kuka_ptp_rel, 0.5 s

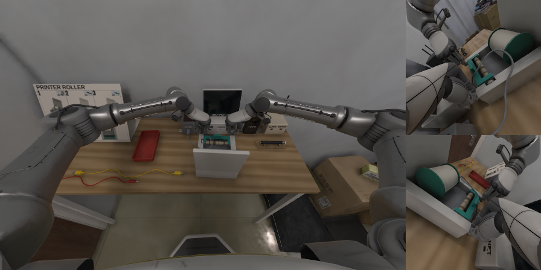R joints 58 61 -63 108 98 -52 -35, 606 -179 920, 0 0 -100, 10 99 0, 0, tips 18 46 134, 18 55 135, 7 48 67, -11 46 60. L joints 68 35 -69 94 93 -56 -31, 622 -26 919, 0 0 -100, 10 99 0, 0, tips 18 -46 134, 18 -56 136, 7 -48 68, -11 -47 60. Torso joints 756. Base. Head -3 48. Camera 140 -6 1452, 66 -3 -75, -5 -100 0

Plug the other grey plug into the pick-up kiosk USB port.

R: PTP_REL {A1 -0.93, A2 1.43, A3 -0.17, A4 3.54, A5 -1.70, A6 1.01, A7 2.36}
L: PTP_REL {A1 -0.73, A2 1.41, A3 -0.41, A4 3.85, A5 -1.78, A6 0.71, A7 2.75}
